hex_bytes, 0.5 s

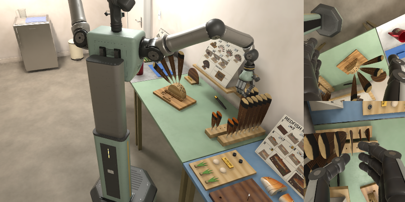R 577 753 1265, 3 99 -13, -93 -2 -35, 15, tips 0 -17 145, 23 15 147, 0 15 146, -23 15 147. L -248 556 1851, 0 100 0, 17 0 99, 126, tips 0 76 145, 23 -74 147, 0 -74 147, -23 -74 147. Base. Camera 1120, 1 54 84, 100 -1 0

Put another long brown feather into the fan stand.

8627D988F800800800E24800800800800800800800800800800800800800803801800800800000800800800800800800800800800800800800800800800
